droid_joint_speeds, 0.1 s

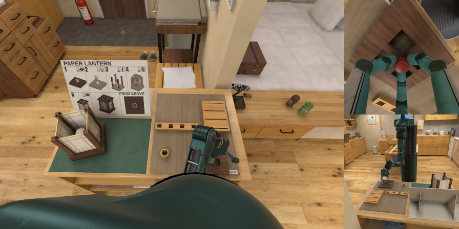R joints -6 2 113 -33 -91 -129, 419 -28 43, 0 0 -100, -60 80 0, 24, tips 0 -20 153, 18 10 154, -18 10 153. Torso joints 685. Base. Camera 95 28 786, 52 22 -83, 39 -92 0

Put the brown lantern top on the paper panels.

[-0.01, 0.02, 0.02, 0.00, -0.03, -0.01, 0.95, 0.000, 0.044, -0.023, -0.051, -0.041, -0.039, 0.051, -0.030, -0.029, 0.000, 0.000, 0.000, 0.00]
